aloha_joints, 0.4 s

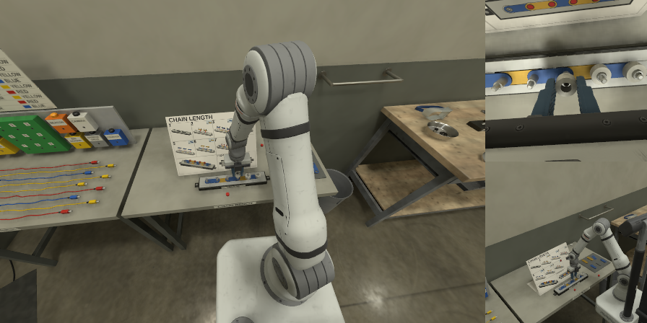R joints -17 28 123 0 29 15, 473 128 928, 0 0 -100, 4 -100 0, 27. Torso joints 552. Base. Camera 1 144 1580, 64 -5 -77, -8 -100 0
[-0.300, 0.489, 2.152, 0.005, 0.500, 0.255, 0.25, 0.552, 0.000, 0.000, 0.000]

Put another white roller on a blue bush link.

[-0.300, 0.514, 2.154, 0.005, 0.472, 0.255, 0.17, 0.552, 0.000, 0.000, 0.000]
